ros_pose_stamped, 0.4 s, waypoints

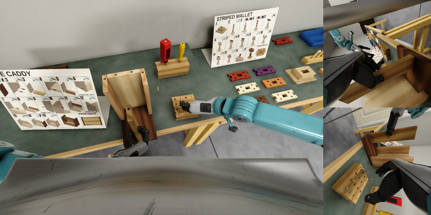R 401 -141 930, 64 4 -77, -6 100 0, 72, tips 15 3 124, 21 90 125, 4 91 126. L 271 101 942, 90 19 -40, -20 98 1, 11, tips 16 -35 123, 21 -61 124, 4 -61 124. Base. Head 0 62. Camera 95 0 1476, 47 0 -88, 0 -100 0
right_pose: {position: {x: 0.4008, y: -0.1409, z: 0.9301}, orientation: {x: -0.028, y: 0.939, z: 0.013, w: 0.342}}
right_gripper: {position: 0.0723}
right_thumb: {thumb_x: 0.0150, thumb_y: 0.0032, thumb_z: 0.1241}
right_index: {index_x: 0.0210, index_y: 0.0905, index_z: 0.1254}
right_middle: {middle_x: 0.0039, middle_y: 0.0906, middle_z: 0.1255}
left_pose: {position: {x: 0.2713, y: 0.1006, z: 0.9417}, orientation: {x: -0.078, y: 0.834, z: 0.060, w: 0.542}}
left_gripper: {position: 0.0110}
left_thumb: {thumb_x: 0.0165, thumb_y: -0.0349, thumb_z: 0.1226}
left_index: {index_x: 0.0215, index_y: -0.0609, index_z: 0.1244}
left_middle: {middle_x: 0.0036, middle_y: -0.0610, middle_z: 0.1237}
base: {forward: 0.0000, left: 0.0000, turn_left: 0.000}
head: {pan: 0.000, tilt: 1.084}

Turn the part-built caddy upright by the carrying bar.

right_pose: {position: {x: 0.4013, y: -0.1408, z: 0.9299}, orientation: {x: -0.028, y: 0.939, z: 0.012, w: 0.342}}
right_thumb: {thumb_x: 0.0151, thumb_y: 0.0040, thumb_z: 0.1241}
right_index: {index_x: 0.0210, index_y: 0.0906, index_z: 0.1254}
right_middle: {middle_x: 0.0039, middle_y: 0.0900, middle_z: 0.1256}
left_pose: {position: {x: 0.2880, y: 0.1044, z: 0.9410}, orientation: {x: -0.080, y: 0.835, z: 0.061, w: 0.541}}
left_gripper: {position: 0.0000}
left_thumb: {thumb_x: 0.0210, thumb_y: -0.0733, thumb_z: 0.1002}
left_index: {index_x: 0.0195, index_y: -0.0332, index_z: 0.1097}
left_middle: {middle_x: 0.0048, middle_y: -0.0479, middle_z: 0.1176}
base: {forward: 0.0002, left: 0.0000, turn_left: 0.000}
